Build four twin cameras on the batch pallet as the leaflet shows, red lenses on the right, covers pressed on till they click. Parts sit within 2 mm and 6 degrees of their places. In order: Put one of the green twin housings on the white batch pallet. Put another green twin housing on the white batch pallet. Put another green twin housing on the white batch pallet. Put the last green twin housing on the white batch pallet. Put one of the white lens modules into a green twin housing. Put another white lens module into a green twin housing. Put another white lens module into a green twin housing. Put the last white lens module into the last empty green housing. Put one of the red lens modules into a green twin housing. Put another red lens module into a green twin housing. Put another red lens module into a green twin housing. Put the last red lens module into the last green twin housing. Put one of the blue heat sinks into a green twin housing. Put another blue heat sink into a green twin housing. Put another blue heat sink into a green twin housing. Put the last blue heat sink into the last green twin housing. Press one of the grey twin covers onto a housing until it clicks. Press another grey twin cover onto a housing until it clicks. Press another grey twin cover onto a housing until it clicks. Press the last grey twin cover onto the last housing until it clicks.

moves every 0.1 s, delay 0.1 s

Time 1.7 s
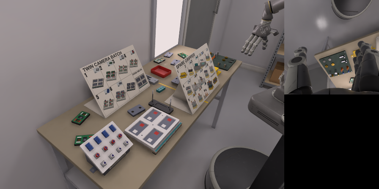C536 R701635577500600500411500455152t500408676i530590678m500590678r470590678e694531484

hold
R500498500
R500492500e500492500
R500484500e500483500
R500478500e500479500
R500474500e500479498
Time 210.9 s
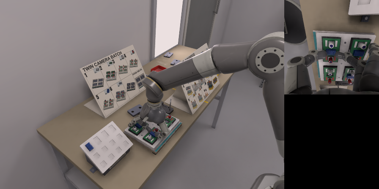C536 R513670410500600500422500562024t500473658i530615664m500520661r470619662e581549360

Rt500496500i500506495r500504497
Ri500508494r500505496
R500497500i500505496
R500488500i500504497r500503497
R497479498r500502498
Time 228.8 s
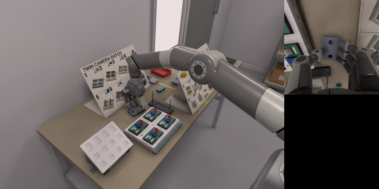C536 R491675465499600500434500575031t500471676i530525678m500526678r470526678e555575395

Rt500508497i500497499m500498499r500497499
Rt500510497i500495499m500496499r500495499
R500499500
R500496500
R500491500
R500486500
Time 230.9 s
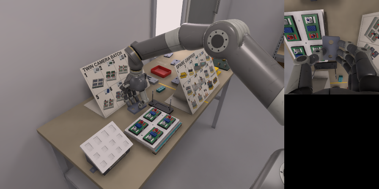C536 R493655445499600501427499569031t500472675i530526678m500526678r470526678e560548385

R505504452499494499500
R504508457499495500500
R502513472
R501516487
R500512496
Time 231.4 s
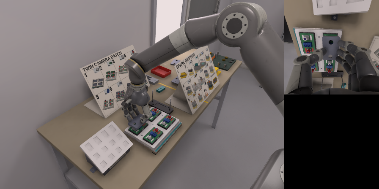C536 R495660424499600500422499563031t500472675i530526678m500526678r470526678e563535377

hold
hold
hold
hold
hold
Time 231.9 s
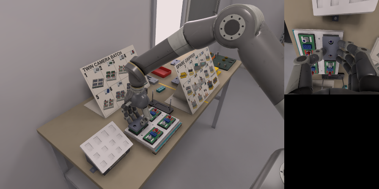C536 R495662424500600500422500563031t500472675i530526678m500526678r470526678e562536378

R501503500500499500500
R501506500
R500506500
R500504500
R500502500
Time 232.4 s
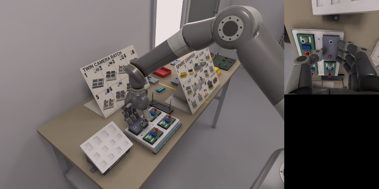C536 R495664424500600500421500562031t500472675i530526678m500526678r470526678e562537378

hold
R500500500
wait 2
R500501500
R500503500
R500504500
R500504500
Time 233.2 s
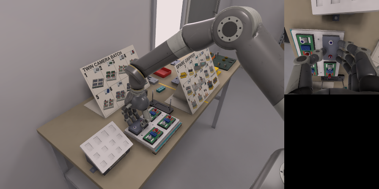C536 R495665424500600500421500562031t500472675i530526678m500526678r470526678e562538379

R500505500
R500506500
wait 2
R501503500
R501501500
R501498500
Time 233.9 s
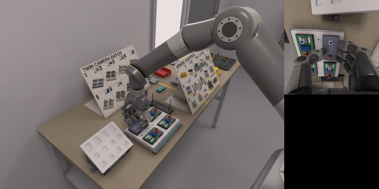C536 R495665424500600500421500562031t500472676i530526678m500526678r470526678e561538379

R500496500
hold
R500498500
hold
hold
hold
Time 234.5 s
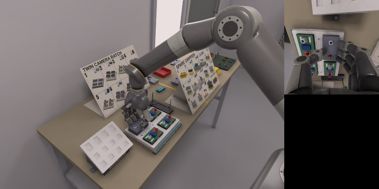C536 R495664424500600500421500562031t500472676i530526678m500526678r470526678e562537378

R500501500
R500503500
R500503500
R500502500
hold
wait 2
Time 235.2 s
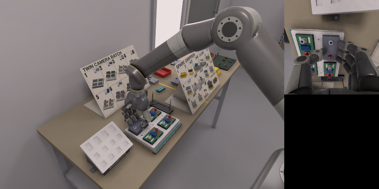C536 R495665424500600500421500562031t500472676i530526678m500526678r470526678e562538379

Rt500508498i500496499m500496499r500496499
R500500500t500502499i500500499m500501500r500500499
Rt500495500i500506500m500506500r500506500
Rt500492500i500508500m500507500r500507500
Rr500507500
Rr500504500
R500498500i500501500
R501490500
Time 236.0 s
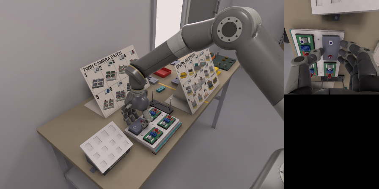C536 R495665424500600500421500562045t500465676i530534678m500533678r470533678e562538379

R504481498500498500500
R516477493500490500500
R530479488500481500500
R540485485500474500500
R545490483500470499500
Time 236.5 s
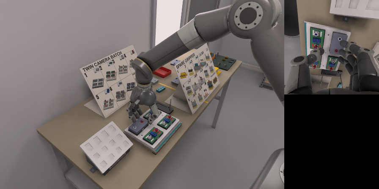C536 R504655420499600500411499545046t500464676i530534678m500533678r470534678e569529375

R544495483500470499500
R540497484499473499500
R533498487499481499500
R524498491499489499500
R512499495500495500500
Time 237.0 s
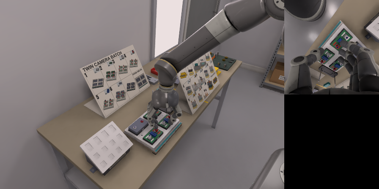C536 R524653413500600500400500501046t500464676i530534678m500533678r470534678e585518370

hold
R500500500499500499500
R500500501
hold
hold
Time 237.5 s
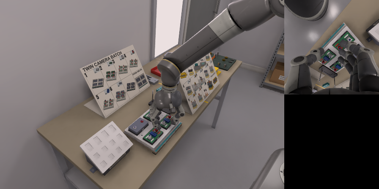C536 R527653411500600500400500496046t500464676i530534678m500533678r470534678e587516370

hold
B500500495
B500500487
B500500476
B500500467
R501500501 B500500459
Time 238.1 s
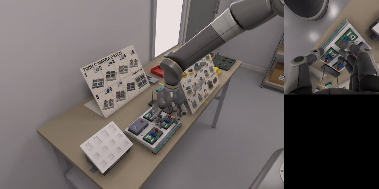C536 R531653415500600500400500500046t500464676i530534678m500533678r470534678e589516371

B500500451
B500500443
R501500500 B500500436
B500500431
B500500427
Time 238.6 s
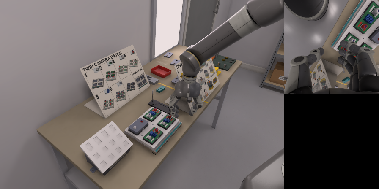C536 R554653431500600500402500520046t500464676i530534678m500533678r470534678e602516377

B500500424
B500500421
R501500500 B500500419
B500500420
B500500421
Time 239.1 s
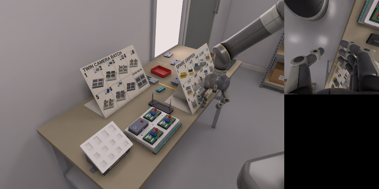C536 R593653446500600500412500548046t500464676i530534678m500533678r470534678e623516380

B500500424
B500500427
B500500432
B500500438
R499499500 B500500445
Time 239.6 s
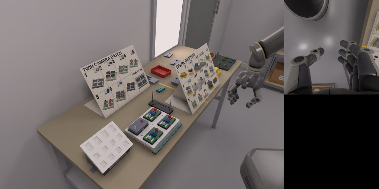C536 R633653449500600500429500571046t500464676i530534678m500533678r470534678e643516377

B500500452
B500500460
B500500468
R499500500 B500500477
B500500487
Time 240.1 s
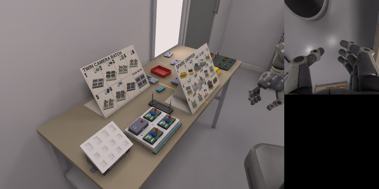C536 R656652446500600500442500582046t500464676i530534678m500533678r470534678e654516373

R498500501 B501500496
B505500500
B510500501
R501501500 B517500501
B523500501
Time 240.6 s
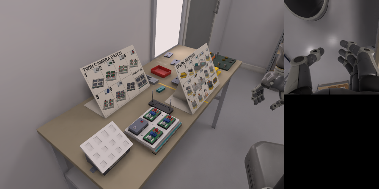C536 R660652447500600500444500583046t500464676i530534678m500533678r470534678e656516375

B528500500
B534500500
B539500500
B544500499
B549500499
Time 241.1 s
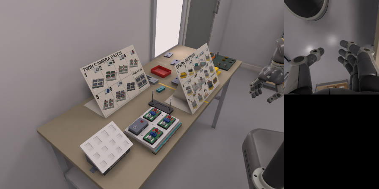C536 R664652463500600500444500583046t500464676i530534678m500533678r470534678e660516391

B554500500
B558500500
B561500500
B564500500
B567500500
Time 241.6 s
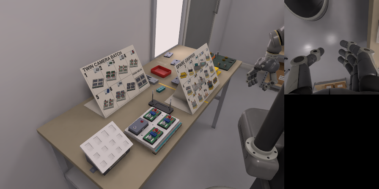C536 R671653492500600500444500583046t500464676i530534678m500533678r470534678e668516420

B570500500
B571500500
B572500499
B572500499
B573500500
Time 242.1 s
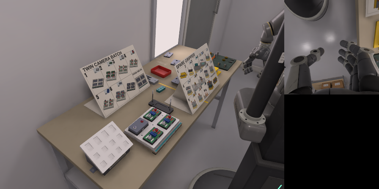C536 R681653529500600500444500583046t500464676i530534678m500533678r470534678e677516457

B573500500
B572500500
B570500500
B568500500
B565500500
